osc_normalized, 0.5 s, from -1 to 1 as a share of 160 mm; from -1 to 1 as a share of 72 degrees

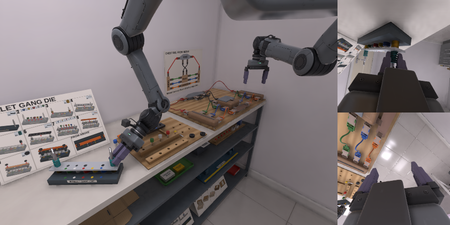R 590 -188 256, 0 0 -100, 0 -100 0, 94. L 82 494 74, -57 59 -57, -72 -70 0, 19. Base. Camera -407 239 490, 91 8 -40, 8 -100 -2

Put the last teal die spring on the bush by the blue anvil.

[0.000, 0.000, 0.000, 0.000, 0.000, 0.000, -1.00, -0.002, 0.000, -0.007, 0.001, -0.003, 0.001, -0.16, 0.000, 0.000, 0.000]
